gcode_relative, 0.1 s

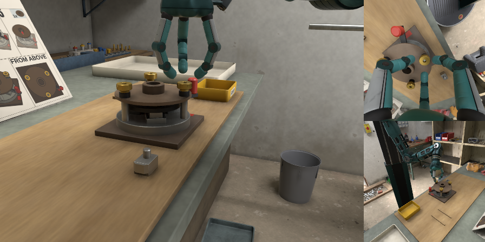R 366 233 139, 0 0 -100, -69 73 0, 42, tips 0 -32 152, 24 14 152, -24 14 152. Base. Camera 21 681 237, 58 -74 -34, -78 -62 2

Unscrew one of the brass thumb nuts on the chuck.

G91 G1 X0.0 Y0.0 Z-0.6 A0.0 B0.0 C-0.3 S13.5
M100 (thumb) 0.0 3.2 0.2
M100 (index) 2.1 1.5 1.1
M100 (middle) -2.6 1.0 0.6
